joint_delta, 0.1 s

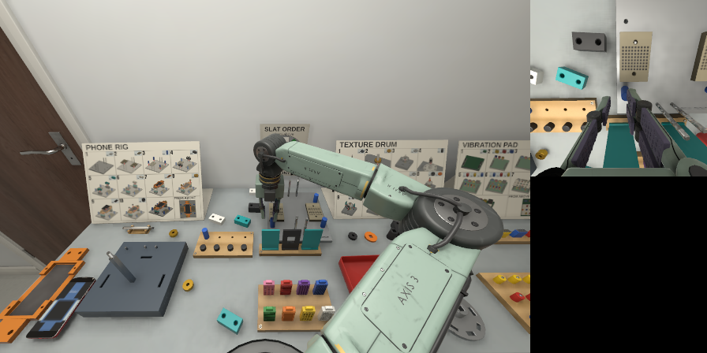R joints 59 104 -84 112 -74 90 54, 676 -13 86, 0 0 -100, -1 -100 0, 26. Torso joints 611. Base. Head 0 36. Camera 243 0 556, 81 0 -59, 0 -100 0

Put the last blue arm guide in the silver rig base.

R449521513510524501564504 E500500
